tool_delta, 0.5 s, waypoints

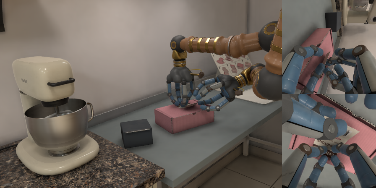R 166 396 1188, -1 100 0, -99 -1 -13, 20, tips 0 -20 179, 23 0 180, 0 20 179, -19 0 179. L 242 366 1103, -93 37 -2, -24 -64 -73, 44, tips 0 34 179, 35 0 179, 1 -29 177, -35 0 179. Base. Camera 1351, -2 27 96, 100 8 0

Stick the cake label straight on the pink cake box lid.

R499500508500500500501t500500500i501502501m500501500r496500502 L501501499500500500505t500500500i500500500m499495502r500500500 B500500500
